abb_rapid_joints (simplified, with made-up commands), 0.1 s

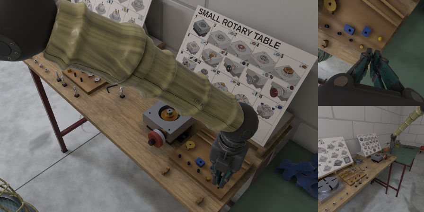R joints 144 44 -25 83 -21 -46 137, 616 -802 940, 0 0 -100, 19 -98 0, 7. Torso joints 656. Base. Camera 181 -946 1650, 53 45 -71, 65 -76 0
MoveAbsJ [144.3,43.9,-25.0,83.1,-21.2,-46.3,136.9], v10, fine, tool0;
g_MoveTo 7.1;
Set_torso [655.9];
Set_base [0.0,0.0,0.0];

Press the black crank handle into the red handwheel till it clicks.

MoveAbsJ [145.6,43.5,-25.4,83.7,-21.5,-46.9,137.3], v60, fine, tool0;
g_MoveTo 0.3;
Set_torso [654.5];
